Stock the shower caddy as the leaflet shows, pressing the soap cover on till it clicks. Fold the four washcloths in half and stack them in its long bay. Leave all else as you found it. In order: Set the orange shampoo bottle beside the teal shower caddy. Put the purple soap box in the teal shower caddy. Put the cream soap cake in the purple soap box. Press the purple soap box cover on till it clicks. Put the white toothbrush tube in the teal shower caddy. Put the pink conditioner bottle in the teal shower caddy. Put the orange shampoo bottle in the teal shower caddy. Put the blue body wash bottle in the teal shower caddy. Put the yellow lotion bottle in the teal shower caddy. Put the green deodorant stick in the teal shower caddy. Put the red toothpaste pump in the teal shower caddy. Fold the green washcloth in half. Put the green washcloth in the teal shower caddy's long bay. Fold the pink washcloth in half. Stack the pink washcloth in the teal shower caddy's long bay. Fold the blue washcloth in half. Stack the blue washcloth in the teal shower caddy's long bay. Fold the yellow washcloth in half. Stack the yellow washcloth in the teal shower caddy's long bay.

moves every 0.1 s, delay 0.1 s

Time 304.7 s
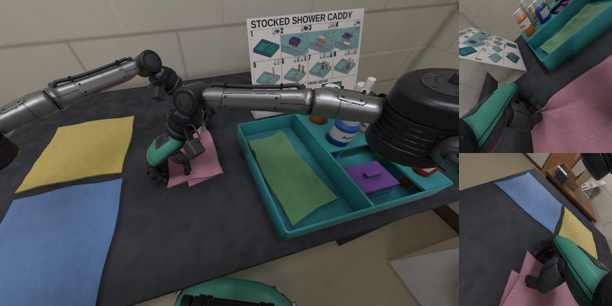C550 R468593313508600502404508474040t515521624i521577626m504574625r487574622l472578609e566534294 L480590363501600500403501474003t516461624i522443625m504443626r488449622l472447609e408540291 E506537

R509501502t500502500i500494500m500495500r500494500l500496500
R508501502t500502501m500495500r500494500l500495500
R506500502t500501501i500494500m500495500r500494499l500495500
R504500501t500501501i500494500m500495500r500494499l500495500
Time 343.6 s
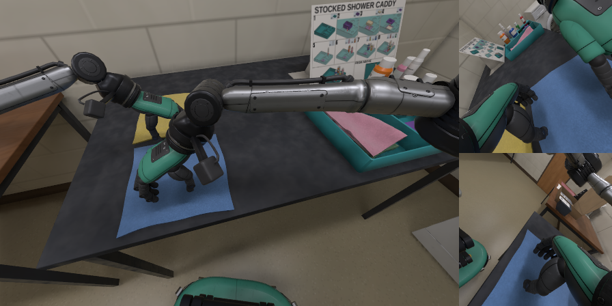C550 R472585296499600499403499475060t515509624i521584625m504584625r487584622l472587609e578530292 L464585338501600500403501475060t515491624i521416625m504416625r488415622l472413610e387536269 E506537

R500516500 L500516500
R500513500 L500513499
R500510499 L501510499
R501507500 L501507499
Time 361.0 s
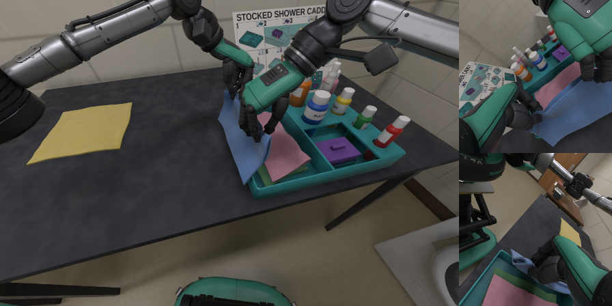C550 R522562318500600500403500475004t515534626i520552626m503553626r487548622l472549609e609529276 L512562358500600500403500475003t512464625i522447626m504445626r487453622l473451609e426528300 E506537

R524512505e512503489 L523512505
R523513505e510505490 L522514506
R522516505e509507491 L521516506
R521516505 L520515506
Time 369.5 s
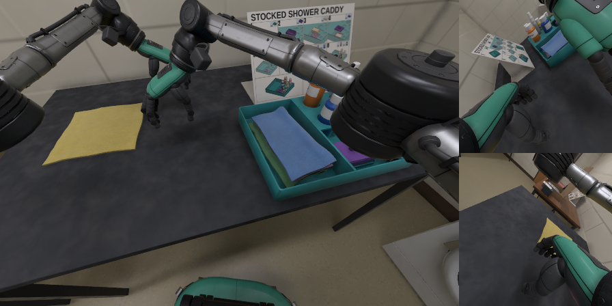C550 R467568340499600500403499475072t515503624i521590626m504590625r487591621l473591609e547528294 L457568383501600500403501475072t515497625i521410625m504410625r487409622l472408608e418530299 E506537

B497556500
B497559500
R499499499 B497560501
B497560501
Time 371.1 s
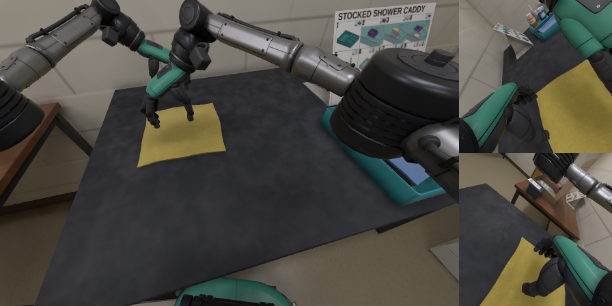C550 R467568340499600500403499475072t515503624i521590626m504590625r487591621l473591609e550528294 L457568383501600500403501475072t515497625i521410625m504410625r487409622l472408608e421530299 E506537

hold
hold
hold
hold
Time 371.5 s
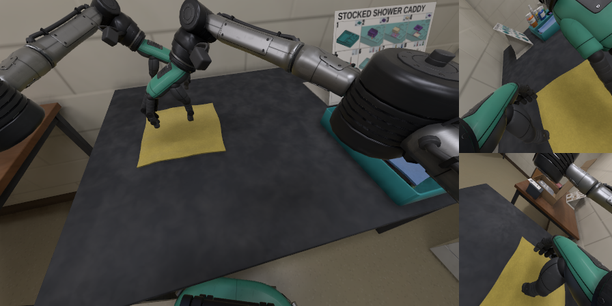C550 R467568340499600500403499475072t515503624i521590626m504590625r487591621l473591609e551528294 L457568383501600500403501475072t515497625i521410625m504410625r487409622l472408608e422530299 E506537

R499509500 L501509500
R498519501 L502519501
R498526502 L502526501
R498527503 L503527501
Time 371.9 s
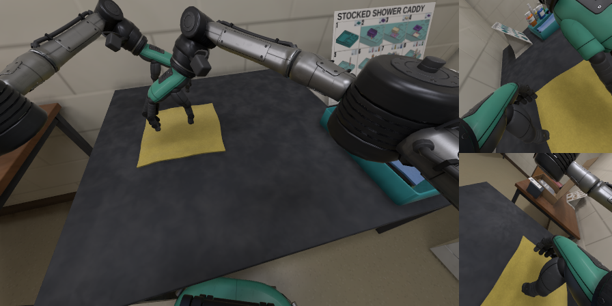C550 R466574341499600499403499475072t515503624i521590626m504590625r487591621l473591609e550532294 L457573383501600500403501475072t515497625i521410625m504410625r487409622l472408608e422533299 E506537

R499527501 L503526501
R499525500 L502524500501501500500
R500522500 L500522499
R500519500 L500519499
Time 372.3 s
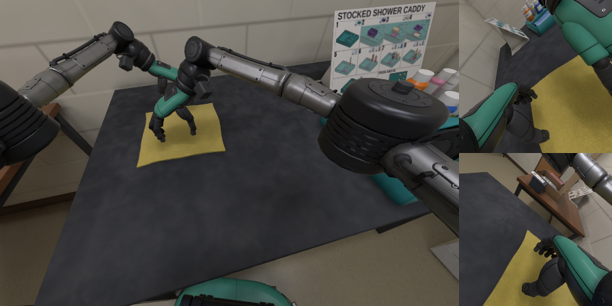C550 R466585341499600499403499475072t515503624i521590626m504590625r487591621l473591609e549537293 L458584384501600500403501476072t515497625i521410625m504410625r487409622l472408608e422538299 E506537

R500516499e501505500 L500516500
R500513499e501503500 L500513500
R501509500e501503500 L500510499
R501507500e500503499 L500507499
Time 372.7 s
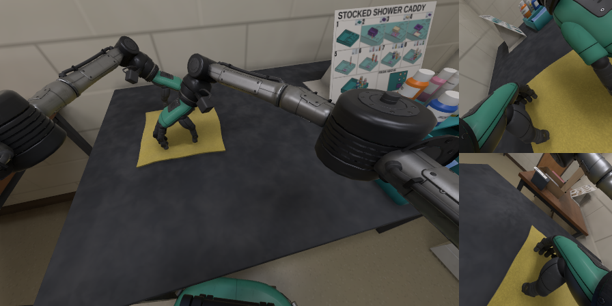C550 R466591341499600499403499475072t515503624i521590626m504590625r487591621l473591609e549539293 L458591383501600500403501475072t515497625i521410625m504410625r487409622l472408608e422541298 E506537

hold
R500501500 L500501500
hold
hold
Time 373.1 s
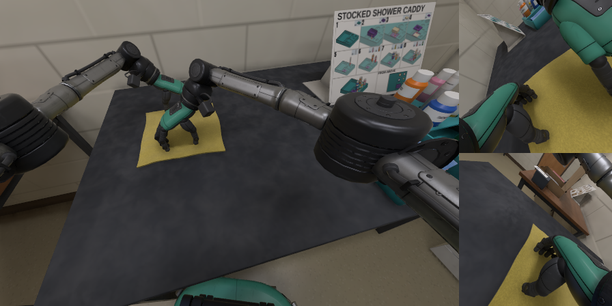C550 R466593341499600500403499475072t515503624i521590626m504590625r487591621l473591609e548540293 L458593384501600501403501476072t515497625i521410625m504410625r487409622l472408608e423541299 E506537

Rt500503500i500498500m500497500r500496500l500497501 Lt500498500i500503500m500503500r500502500l500503501
R500501500t500505500i500496500m500495500r500494500l500495501 Lt500496500i500505500m500505500r500505500l500505501
Rl500496500
Rt500505500i500496500m500495500r500494500l499498499 Lt500495500i500505500m500505500r500505500l500505500
Rt500505500i500496500m500495500r500495500 Lt500495500i500505500m500505500r500505500l500505500
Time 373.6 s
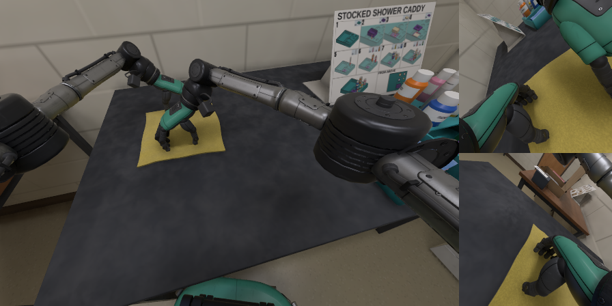C550 R466593341499600500403499475068t515505624i521588626m504588625r487586621l474584611e548540293 L458593384501600501403501476067t515495624i521414625m504413625r487413622l472413609e423541299 E506537

Rt500505500i500496500m500495500r500495500 Li500505500m500505500r500505500l500505500
Rt500506500i500495500m500495500r500495500l500497499 Lt500495500i500505500m500505500r500505500l500505500
Rm500495500r500495500l500494500 Lt500495500i500505500m500505500r500505500l500505500
Rt500506500i500495500m500495500r500495500l500494500 Lt500495500i500505500m500505500r500505500l500505500
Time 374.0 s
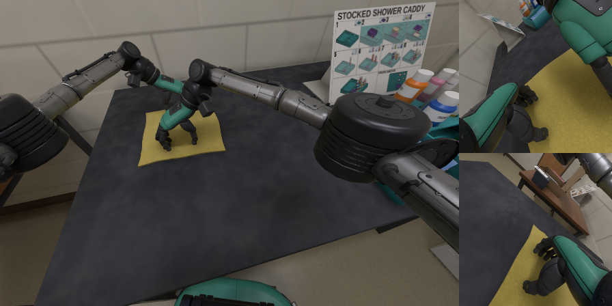C550 R466593341499600500403499475061t515509624i521584626m504585625r487580621l473583609e548540293 L458593384501600501403501476059t515492624i521419625m504418625r488419622l472419609e423541299 E506537

Ri500495500m500495500r500495500l500494500 Lt500495500i500505500m500505500r500505500l500505500
Rt500505500i500495500m500495500r500495500l500494500 Lt500495500i500505500m500505500r500505500l500505500
Rt500505500i500495500m500495500r500496500l500494500 Lt500495500i500505500m500505500r500505500l500505500
Ri500495500m500495500r500496500l500494500 Lt500495500i500505500m500505500r500505500l500505500
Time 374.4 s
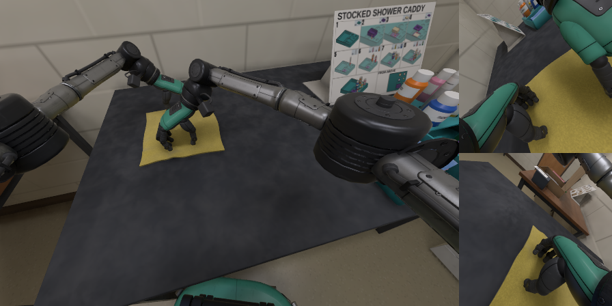C550 R466593341499600500403499475054t514512624i521580626m504582626r487573621l472575609e548540293 L458592384501600501403501476050t515488624i521423626m504422625r488425622l472426609e423541299 E506537

Rt501505500i500495500m500494500r500496500l500494500 Lt500495500i500506500m500505500r500505500l500505500
Rt501505500i500494500r500496500l500495500 Lt500494500i500506500m500505500r500505500l500505500
Rt501506500i500494500m500494500r500496500l500495500 Li500506500m500506500r500505500l500505500
Ri500494500m500494500r500496500l500495500 Lt500494500i500507500m500506500r500505500l500505500
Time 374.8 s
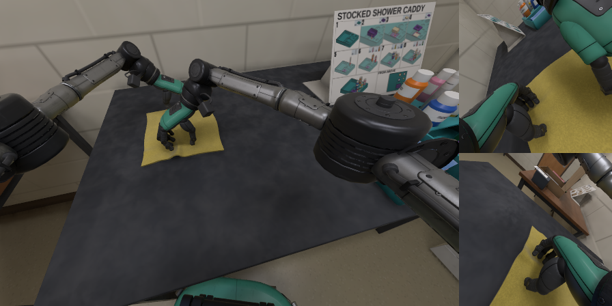C550 R466593341499600500403499475048t515514624i521576626m504578626r487569621l472568609e548540293 L458592384501600501403501476042t515484625i521428626m504427626r488431622l472432609e423541299 E506537

Rt500506500i500493499m500494499r500496500l500495500 Lt500494500i500507500m500506500r500506500l500505500
Rt500506500i500493499m500493499r500496500l500495500 Lt500493500i500508500m500506500r500506500l500505500
Rt500506500i500493500r500496500l500495500 Lt500493499i500509499m500506499r500506500l500505500
Rt500507500m500495500r500496500l500495500 Lt500492499i499509499m500506499r500506500l500505500
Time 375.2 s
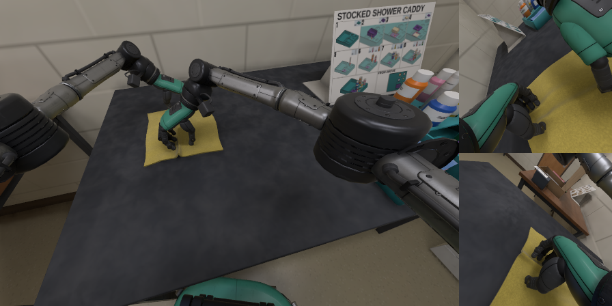C550 R466593341499600500403499475038t515518625i521569625m504572625r487564621l472562609e548540293 L458592384501600501403501476032t515480625i522433626m504434626r488438622l472438609e422541299 E506537

Rt500507500i500495500m500495500r500496500l500495500 Li499509499m500506500r500506500l500505500
Rt501508500i500493500m500495500r500496500l500495500 Lt500494500m500505500r500506500l500505500
Rt501509500i500493500m500495500r500496500l500495500 Lt500495500i500506499m500505500r500506500l500505500
Rt501509500i500493500m500495500r500495500l500495500 Lt500495500i500505500m500506500r500506500l500505500
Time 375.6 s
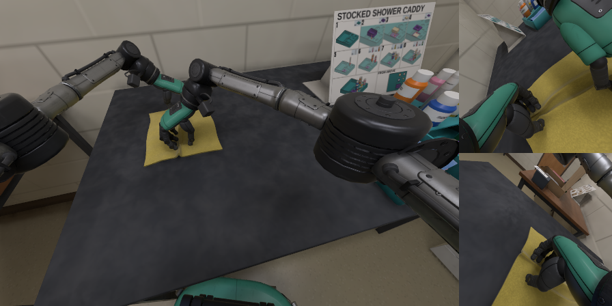C550 R466593341499600500403499475029t514522625i521564626m504566625r487560621l472556609e548540293 L458592384501600501403501476018t515474624i521443625m504440625r488445622l472444609e423541299 E506537

Rt501510499i500492499m500495500r500495500l500495500 Lt500494500i500505500r500506500l500506500
Rt501511499i500491499m500494500r500495500l501495500 Lt500494500i500505500m500506500r500506499
Rt501511499i500492499m500494500r500495500 Lt500494500i500506499m500507499
Ri500492499m500494500r500495500 Lt500493500i500507499m500507499
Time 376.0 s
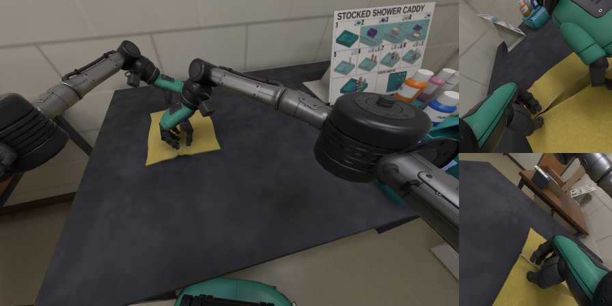C550 R466592341499600500403499475015t514529625i521557626m504560626r487554621l472550609e548540293 L458592384501600501403501476010t515470625i521446626m504445627r487452622l472450609e422541299 E506537

Rt501503499i500492498m500494499r500495500 Lt500497499i500507498m500508498
Ri500497499m500494500r501495500 Lt501487497i499507497m501506497
Rm500494500 Lt502475492i498513495m501509496
Rm500494499 Lt504464485i498517492m501511494
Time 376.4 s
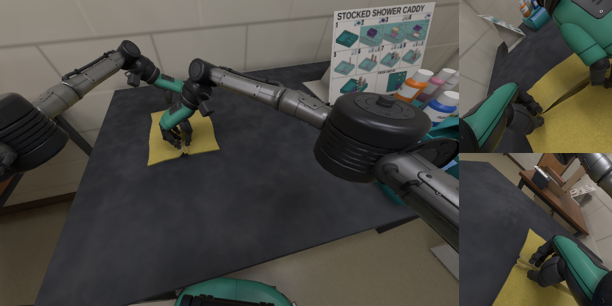C550 R466592341499600500403499475010t514529625i521553626m504554626r487550622l473549609e548540293 L459592384501600501403501476005t515470625i521450625m504448626r487453621l472451609e423541299 E506537

Rm500493499 Lt504465485i498518492
Rt502514497i499494498m500496498r500498499 Lt505465485
Rt503526492i499488495m501494496 Li498520491m503510495
Rt505537485i498482492m501491494 Li497520491m503511495
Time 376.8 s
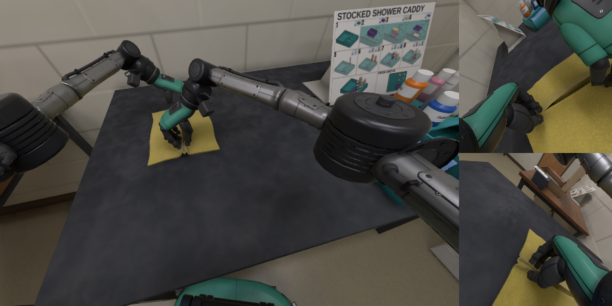C550 R466592341499600500403499475007t513530625i521553626m503551626r487548622l473549609e548540293 L459592384501600501403502476002t516466625i522449626m502450626r487453621l472451609e423541299 E506537

Lt503465485
Rr501494497 Li497521490
Rm502489495
Rt505534486i496483493 Lt504466484m501511494
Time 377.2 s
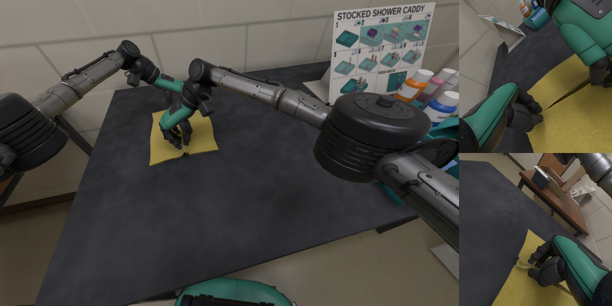C550 R466592341499600500403499475004t514533625i524551625m504552626r487549622l473549609e548540293 L458592384501600501403502476001t515465625i521448626m504450626r487453621l472451609e423541299 E506537

R500500500m501489495 L499502500
R500497500t504534485 L500499500
R500497500t506535485i500481492m500488495 L500499500
Rt506535485
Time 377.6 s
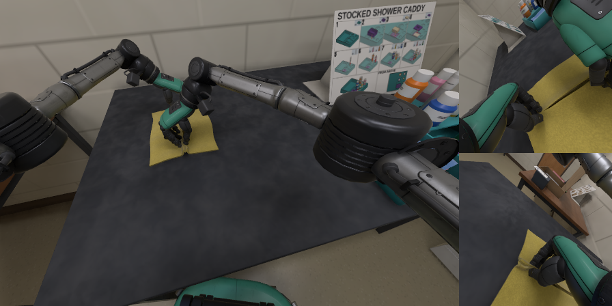C550 R466592341499600500403499475003t513533625i518551626m503551626r487548622l473549609e548539293 L458591383501600501403501476001t515465625i521448626m505451626r487453621l472451609e422541299 E506537

R500498499i501481491
Rt505537484
L500500500
Rt504535485i498482492 Lt503468485i497521490
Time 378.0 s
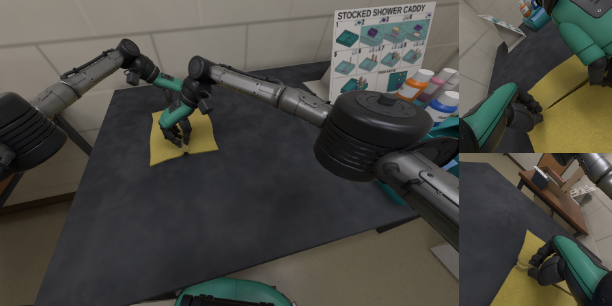C550 R466591341499600500403499475003t514533625i521551626m506551627r487547621l473549609e548539293 L458591383501600501403501476001t515465625i521448626m505451626r487453621l472451609e422541299 E506537

R500497499t504531488i498483493m499489494r501497499 L500497500t503471488i498520492m500510495
R501494499t503529489i498485494m499490495 L500494500t502473489i497518492m499509495
R501490499t503528490 L500490499t502475491i497518493m499509496
R501488500t503528490 L500488499t502475491i497515494m499508496
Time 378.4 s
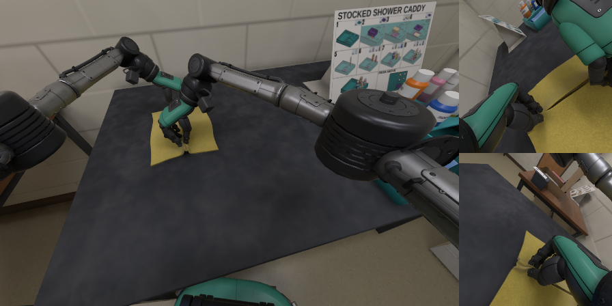C550 R466589341499600500403499475003t513532625i517550625m504551627r487547622l473549609e549538293 L458589383501600500403501476000t516465625i524451625m503453625r487453621l472451609e422540298 E506537

R501487500t504527491i503487495 L499487500t502476491i496512495
R501488500t504526491 L499488500
R501492500 L500492500t504478492
Ri498488495 Lm501506497
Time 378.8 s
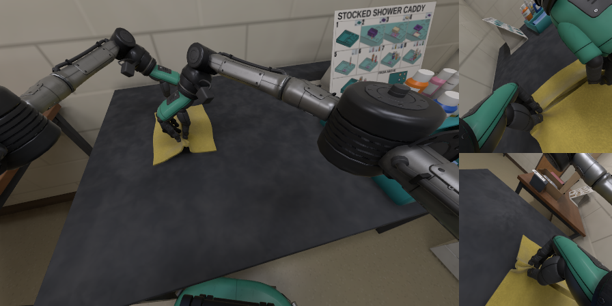C550 R466585342499600500403499475004t515532626i523549625m504551627r487546621l473549609e549536293 L458584383501600501403501475000t515465625i522450626m503453626r487453621l472451609e421538299 E506537

Rt502526491
hold
L500499499i497512495
hold
R500501499t502525492 L500502500
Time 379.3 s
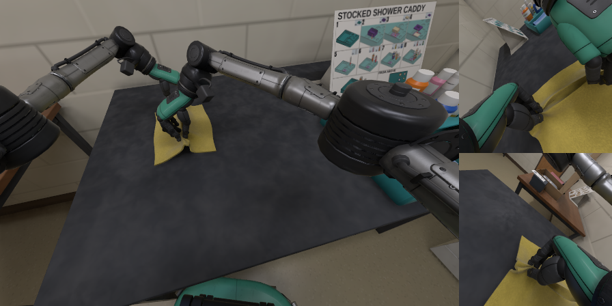C550 R466584342499600500403499475004t515532626i523549625m504551627r487546621l473549609e549536293 L458584383501600501403501476000t515465625i521450625m503453626r487453621l472451609e421538298 E506537

R500504499 L499507500e501499500
R500506500 L498510500
R500504500 L498506500t503479492
hold
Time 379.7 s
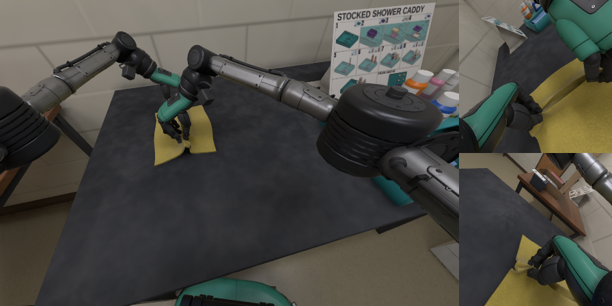C550 R466587342499600500403499475004t515531626i523549625m504551627r487546621l473549609e549537293 L458588383501600500403501476000t514465625i520450625m503453625r487453621l472451609e422539299 E506537

hold
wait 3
L499499499
hold
hold
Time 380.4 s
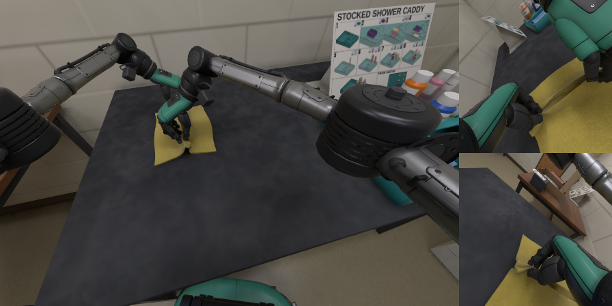C550 R466587342499600500403499475004t515531626i523549625m504551627r487546621l473549609e549537293 L457587383501600501403501475000t514465625i520450625m503453625r487453621l472451609e421539298 E506537

hold
Lt502480493i500511496m501503498r500498501l500499500
Lt501493497i501498500m500492500r499488502l498490502
Lt501510500i501483502m500478501r499477502l498478501
Lt500519500i500473500m500471500r500474501l500476500
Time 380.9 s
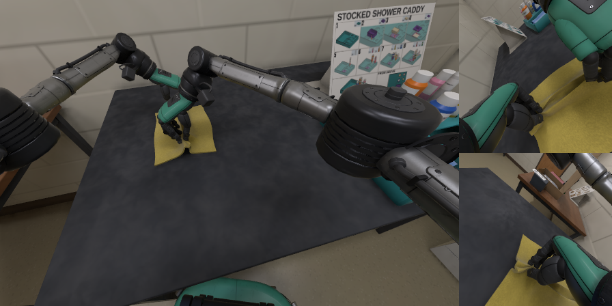C550 R466587342499600500403499475004t515531626i523549625m504551627r488546621l473549609e549537293 L457588383501600501403501476004t515465624i521447626m503446625r487443623l470441611e421539298 E506537

Rr500499499 Lt500522500i499474498r501483499
Lt500513499i500485498l501491499
Lt500504499r500495499l501493499
hold
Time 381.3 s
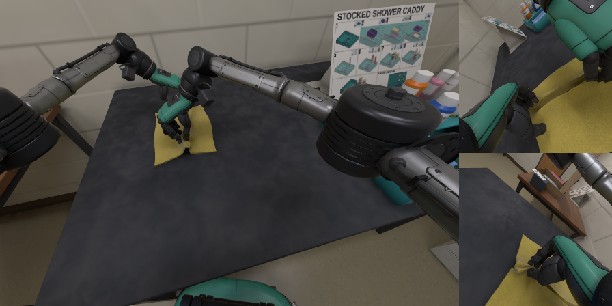C550 R466587342499600500403499475004t515531626i523549625m504551627r487546621l473549609e549537293 L457587383501600501403501476047t515484624i521423625m504423626r487426622l471423610e421539298 E506537

hold
hold
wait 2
L503499500500500499500t500504500i500496500m500496500r500495500l500496500
L505499501500500497500t500510500i500490500m500490500r500490500l500490500
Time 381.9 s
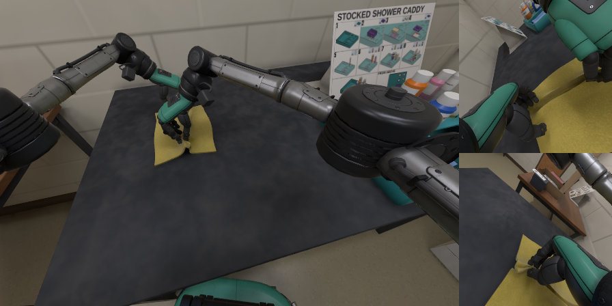C550 R466587342499600500403499475004t515531626i523549625m504551627r487546621l473549609e549537293 L458587383502600501403502476048t515485624i521422625m504422626r487422622l472419609e421539298 E506537

L507499502501500496500t500515500i500485500m500485500r500485500l500486498
L507499502501500497500t500517500i500483500m500482500r500483499l500486496
L507499501501500497500t500517500i500482500m500482500r501485499l501489495
L507499501501500497500t500514499i500486499m500485500r501488500l500492496
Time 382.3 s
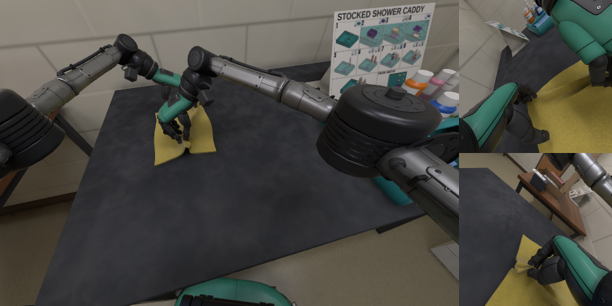C550 R466587342499600500403499475004t515531626i523549625m504551627r487546621l473549609e549537293 L461587384507600502403507476087t515504624i521402625m504402626r487403622l472402606e422540299 E506537

L506499501501500497500l500493496
L505498501501500497500r500494500
L504499501
L504499501500500498500t500501500
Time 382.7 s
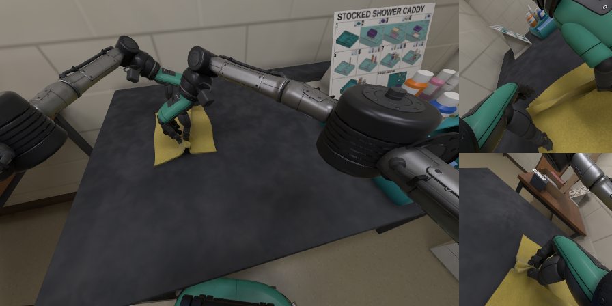C550 R466587342499600500403499475004t515531626i523549625m504551627r487546621l473549609e549537293 L463587385510599503404511476096t515512623i521394624m503393626r488394622l473398603e423541299 E506537

hold
hold
hold
L500503499
L500506499
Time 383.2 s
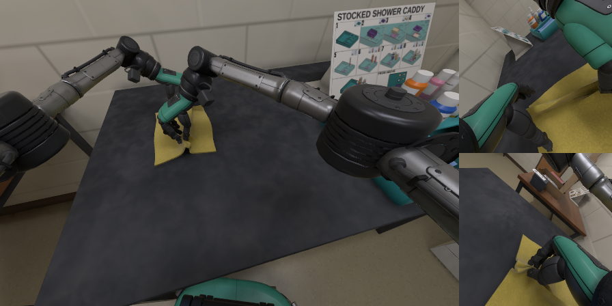C550 R466587342499600500403499475004t515531626i523549625m504551627r487546621l473549609e549537293 L464587385512599503404512476096t515512623i521394624m503393626r488393622l473398603e423541299 E506537

L500507500
L500507500
L500506500
L500504500
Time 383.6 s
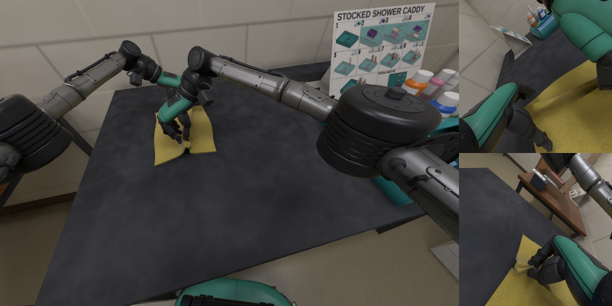C550 R466587342499600500403499475004t515531626i523549625m504551627r487546621l473549609e549537293 L464590385512599502404512476096t515512623i521394624m503393626r488393622l473398603e424542299 E506537

L500503500
L500503499
hold
hold
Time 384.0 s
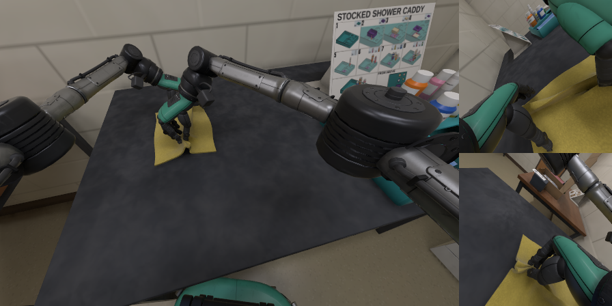C550 R466587342499600500403499475004t515531626i523549625m504551627r487546621l473549609e549537293 L464591385512599503404512476096t515512623i521394624m503393626r488393622l473398603e424543299 E506537

hold
L496499498501500498500
L491498496502500496500
L488497495501500494500t501500500
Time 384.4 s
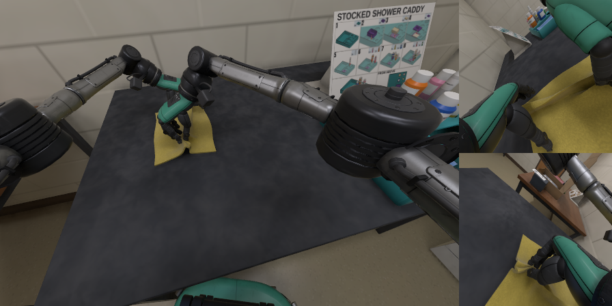C550 R466587342499600500403499475004t515531626i523549625m504551627r487546621l473549609e549537293 L462591384514599504404515476096t515512623i521394624m503393626r488393622l473398603e421544298 E506537

L488497495501500494500
L488497494501500495500
L488497493501500495500
L488498492501500496500
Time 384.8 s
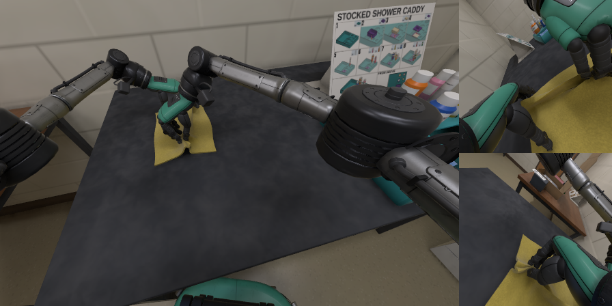C550 R466587342499600500403499475004t515531626i523549625m504551627r487546621l473549609e549537293 L458590382522597506406523476096t516512623i521394624m503393626r488393622l473398603e415546294 E506537

L488499492501500497500
L489499492t500501500
L491500492500500499500
L493500493e489498494
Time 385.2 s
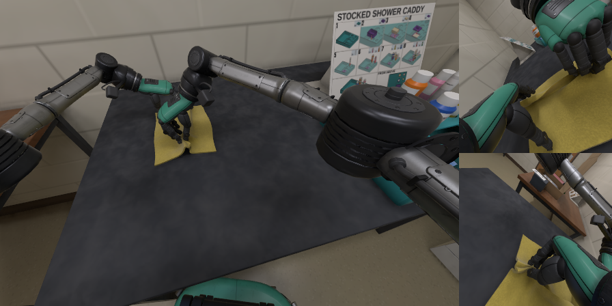C550 R466587342499600500403499475004t515531626i523549625m504551627r487546621l473549609e549537293 L453590379525597507406526477096t515511623i521394624m503393626r488393622l473397603e410547291 E506537

L493500494t501502499
L493500495t501503499
L495500496
Lt501503499
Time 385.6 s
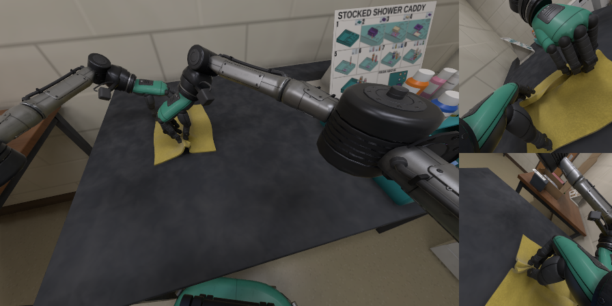C550 R466586341499600500403499475004t515532626i523549625m504551627r487546621l473549609e549537293 L451589376525597507406526477096t515512623i521394624m503393626r488393622l473397603e406546289 E506537

hold
L500500499
hold
hold
Lt501500500
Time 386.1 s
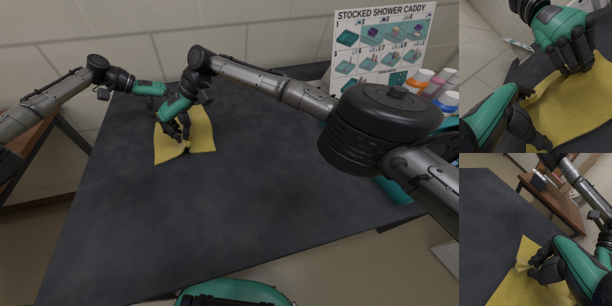C550 R466586342499600500403499475004t515531626i523549625m504551627r487546621l473549609e549537293 L450589376525597506406526477096t515513622i521394624m503393626r488393622l472397603e406546288 E506537

hold
hold
Lt501499500
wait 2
Lt500498500
hold
Lt500497501
Lt501496501
Lt501495502
hold
Lt500498500
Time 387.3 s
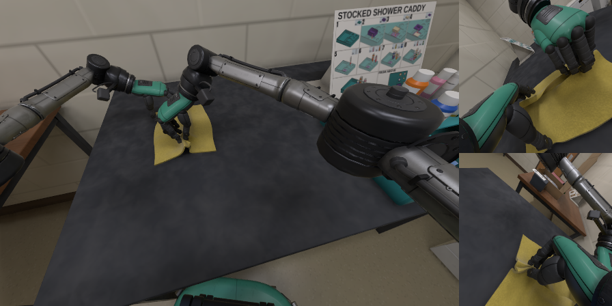C550 R466586342499600500403499475004t515531626i523549625m504551627r487546621l473549609e549537293 L451589376525597506406526477096t516509623i521394624m503393626r488393622l472397603e406546288 E506537

Lt500499499
hold
hold
hold
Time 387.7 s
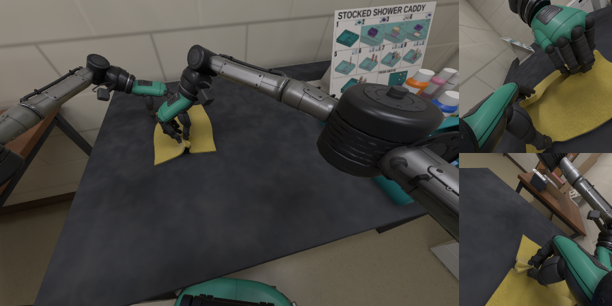C550 R466586342499600500403499475004t515531626i523549625m504551627r487546621l473549609e549537293 L451589376525597506406526477096t516508622i521394624m503393626r488393622l472397603e406546288 E506537

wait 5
Lt499500500
hold
hold
hold
hold
L504495503499500505500
L509490506498500510500
L513487508497500512500t500503501
L512488508497500512500t500504501
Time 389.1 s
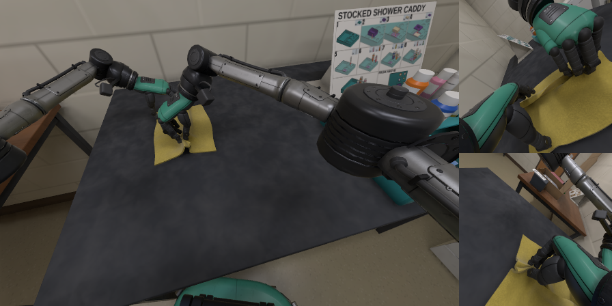C550 R466586342499600500403499475004t515531626i523549625m504551627r487546621l473549609e549537293 L453587378516599504404517476096t515508623i521394624m503393626r488393622l472397603e410542292 E506537

L508492505498500508500
Lt500501500
hold
L499499499
